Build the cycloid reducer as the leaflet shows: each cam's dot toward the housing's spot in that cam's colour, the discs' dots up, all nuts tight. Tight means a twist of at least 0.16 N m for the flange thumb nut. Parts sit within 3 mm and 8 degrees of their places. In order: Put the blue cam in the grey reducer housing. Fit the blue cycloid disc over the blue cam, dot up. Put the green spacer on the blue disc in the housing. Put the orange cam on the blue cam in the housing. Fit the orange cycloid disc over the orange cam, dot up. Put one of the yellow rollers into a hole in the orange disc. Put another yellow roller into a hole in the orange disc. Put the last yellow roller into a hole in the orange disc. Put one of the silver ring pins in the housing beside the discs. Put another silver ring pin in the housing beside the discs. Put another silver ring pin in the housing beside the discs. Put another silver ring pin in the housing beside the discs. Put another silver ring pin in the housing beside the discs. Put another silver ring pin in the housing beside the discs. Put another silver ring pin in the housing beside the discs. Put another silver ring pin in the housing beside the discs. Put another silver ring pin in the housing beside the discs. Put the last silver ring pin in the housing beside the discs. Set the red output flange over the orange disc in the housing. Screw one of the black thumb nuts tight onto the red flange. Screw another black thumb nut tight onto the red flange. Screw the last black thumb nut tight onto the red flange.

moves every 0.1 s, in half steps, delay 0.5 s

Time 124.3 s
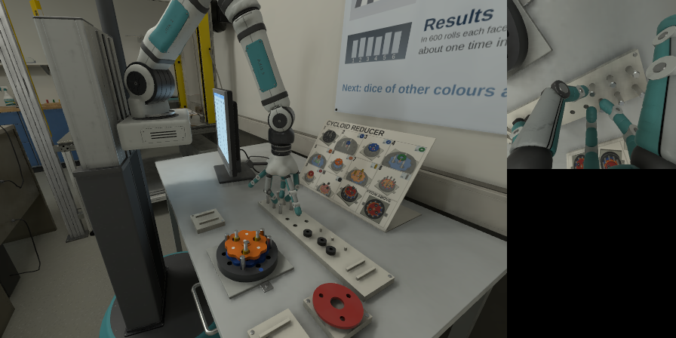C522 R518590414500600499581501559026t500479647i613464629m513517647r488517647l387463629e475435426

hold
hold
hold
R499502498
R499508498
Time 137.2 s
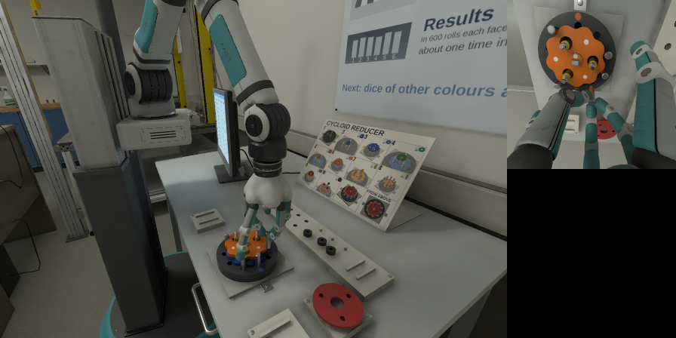C522 R505582359500600500593500464007t500489646i589471645m507509646r493509647l411471645e462437400

hold
R500506500
R502514499
R501522498
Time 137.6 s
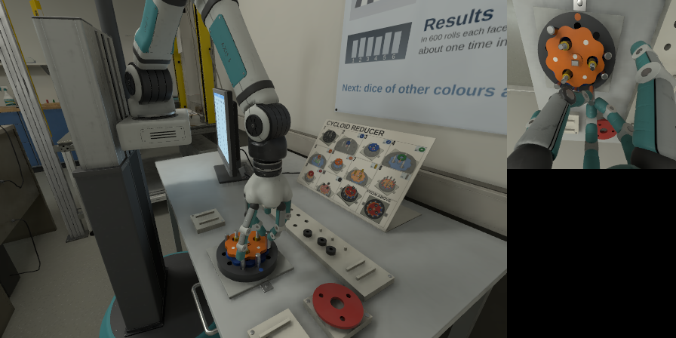C522 R506582360500600500593500464007t500489646i589471645m507509646r493509647l411471645e462437401

R498528499
R498526499
R498520501
R498512501
R497506503
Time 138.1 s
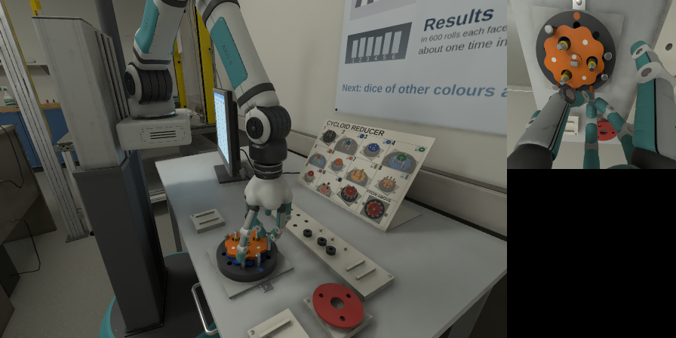C522 R506584360500600500593500464007t500489646i589471645m507509646r493509647l411471645e463438400

R498502501
hold
hold
hold
